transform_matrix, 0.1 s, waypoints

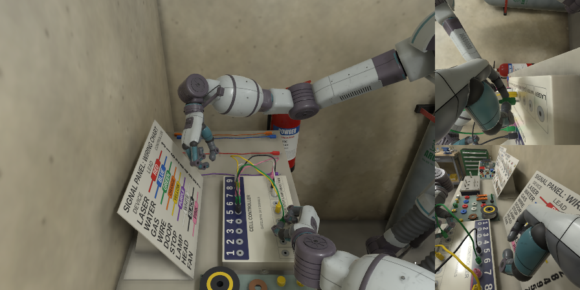R 772 -6 175, -42 21 -88, 46 89 0, 8, tips 24 38 133, 26 79 136, 9 54 93. L 562 140 81, 53 -63 -56, 67 72 -17, 0, tips 24 -43 133, 28 -71 136, 9 -56 79. Base. Camera 703 747 761, 5 -83 -56, -100 -4 -3
right matrix: -0.786 0.456 -0.418 0.772 0.403 0.890 0.214 -0.006 0.470 0.000 -0.883 0.175; gripper: 0.008; thumb: 0.024 0.038 0.133; index: 0.026 0.079 0.136; middle: 0.009 0.054 0.093
left matrix: -0.514 0.673 0.532 0.562 0.289 0.720 -0.631 0.140 -0.807 -0.171 -0.565 0.081; gripper: 0.000; thumb: 0.024 -0.043 0.133; index: 0.028 -0.071 0.136; middle: 0.009 -0.056 0.079
base: 0.000 0.000 0.000

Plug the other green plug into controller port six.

right matrix: -0.786 0.456 -0.418 0.771 0.402 0.890 0.214 -0.006 0.470 0.000 -0.883 0.176; index: 0.026 0.079 0.135; middle: 0.009 0.054 0.092
left matrix: -0.517 0.672 0.530 0.562 0.285 0.719 -0.634 0.140 -0.807 -0.176 -0.563 0.071; thumb: 0.025 -0.052 0.129; index: 0.029 -0.062 0.131
base: 0.000 0.000 0.001
